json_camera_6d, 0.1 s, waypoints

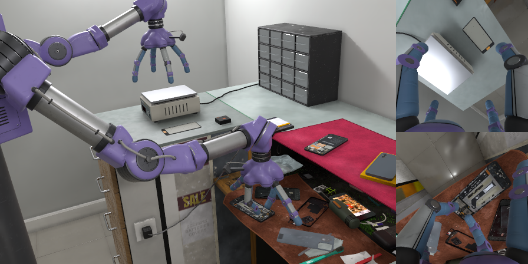R 213 247 1246, 9 92 38, 79 -30 54, 27, tips 0 -24 179, 143 0 161, 0 23 179, -146 0 157. L -147 -235 1521, 8 92 39, 40 33 -86, 195, tips 0 110 179, 110 0 179, 0 -110 179, -110 0 179. Camera 763, -8 -92 -39
{"right": {"position": [0.213, 0.247, 1.246], "rotation": [-0.607, -0.256, 0.752, 0.790, -0.299, 0.536], "gripper": 0.027, "thumb": [0.000, -0.024, 0.179], "index": [0.143, 0.000, 0.161], "middle": [0.000, 0.023, 0.179], "ring": [-0.146, 0.000, 0.157]}, "left": {"position": [-0.147, -0.235, 1.521], "rotation": [0.914, -0.220, 0.340, 0.398, 0.328, -0.857], "gripper": 0.195, "thumb": [0.000, 0.110, 0.179], "index": [0.110, 0.000, 0.179], "middle": [0.000, -0.110, 0.179], "ring": [-0.110, 0.000, 0.179]}}

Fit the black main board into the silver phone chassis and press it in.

{"right": {"position": [0.214, 0.247, 1.248], "rotation": [-0.607, -0.256, 0.752, 0.790, -0.299, 0.536], "gripper": 0.012, "thumb": [0.000, -0.016, 0.175], "index": [0.145, 0.000, 0.159], "middle": [0.000, 0.011, 0.173], "ring": [-0.143, 0.000, 0.160]}, "left": {"position": [-0.147, -0.235, 1.521], "rotation": [0.914, -0.220, 0.340, 0.397, 0.328, -0.857], "gripper": 0.195, "thumb": [0.000, 0.110, 0.179], "index": [0.110, 0.000, 0.179], "middle": [0.000, -0.110, 0.179], "ring": [-0.110, 0.000, 0.179]}}
